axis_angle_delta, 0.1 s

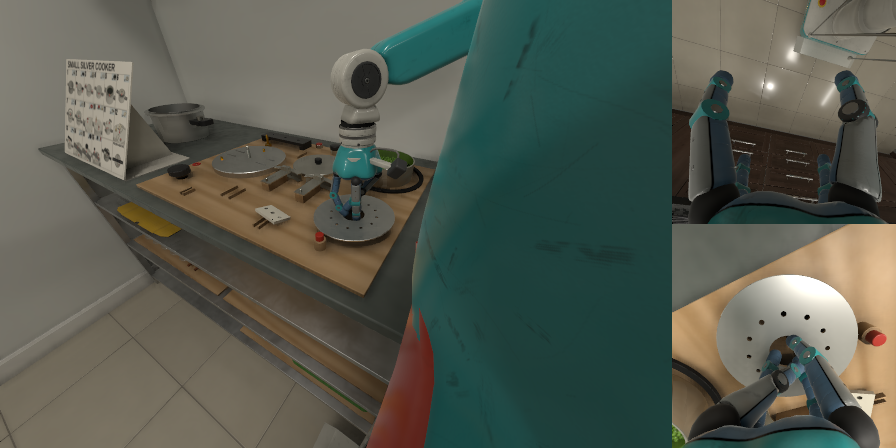R 265 -409 43, -8 3 -100, 93 37 -6, 0, tips 0 21 113, 13 0 129, 0 23 126, -14 0 130. L 300 297 164, 0 0 -100, -50 -87 0, 126, tips 0 73 123, 73 0 123, 0 -73 123, -73 0 123. Base. Head -60 38. Camera 119 -75 291, 39 -68 -62, -87 -50 0

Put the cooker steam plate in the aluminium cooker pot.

right position: 0.0 -0.1 0.3; thumb: 0.0 0.2 -0.2; index: 1.1 0.0 0.2; middle: 0.0 0.6 0.0; ring: -1.2 0.0 0.3
left position: 0.0 0.0 0.0
base: 0.0 0.0 0.0
head: 0.2 0.0
